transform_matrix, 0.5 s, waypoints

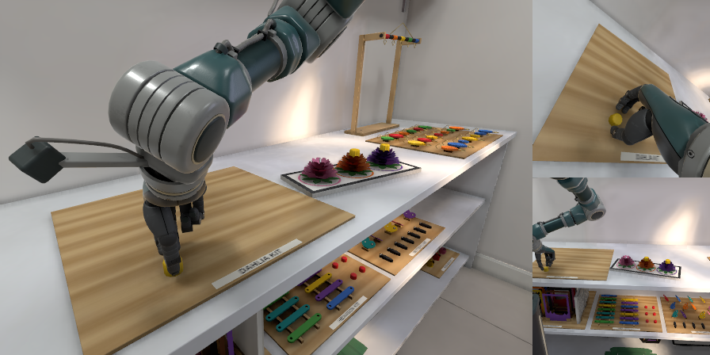R 391 -25 34, 0 0 -100, 86 -50 0, 33, tips 15 23 124, 23 71 126, 6 71 125, -9 41 65, -21 39 59. Base. Camera 100 158 261, 54 -77 -35, -82 -57 -2
matrix: 0.502 0.865 -0.001 0.391 0.865 -0.502 0.001 -0.025 0.000 -0.002 -1.000 0.034; gripper: 0.033; thumb: 0.015 0.023 0.124; index: 0.023 0.071 0.126; middle: 0.006 0.071 0.125; ring: -0.009 0.041 0.065; little: -0.021 0.039 0.059
base: 0.000 0.000 0.000

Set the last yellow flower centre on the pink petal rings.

matrix: 0.502 0.865 -0.001 0.391 0.865 -0.502 0.001 -0.024 0.001 -0.002 -1.000 0.026; gripper: 0.035; thumb: 0.015 0.022 0.125; middle: 0.006 0.072 0.125; ring: -0.010 0.041 0.065
